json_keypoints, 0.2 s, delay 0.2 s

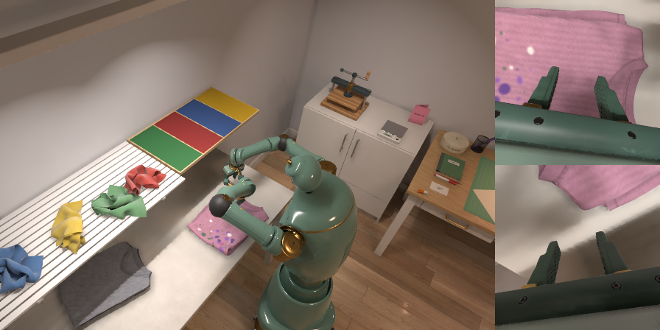R 577 -144 875, 21 -5 -98, 41 91 4, 49. L 485 24 900, 43 -7 -90, -24 -97 -3, 49. Base. Camera -33 1031 2302, 29 -65 -70, -88 -47 8
{"right": {"points": [551.9, -138.1, 992.2, 562.9, -175.8, 873.6, 591.3, -112.5, 876.4]}, "left": {"points": [433.9, 32.7, 1007.9, 476.6, -9.9, 898.6, 493.4, 57.4, 900.9]}, "base": [0.0, 0.0, 0.000]}

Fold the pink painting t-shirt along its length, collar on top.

{"right": {"points": [551.1, -137.0, 992.8, 562.2, -174.9, 874.2, 590.6, -111.6, 877.0]}, "left": {"points": [433.1, 33.6, 1008.3, 476.0, -9.1, 899.1, 492.8, 58.2, 901.4]}, "base": [23.1, -34.5, -0.114]}
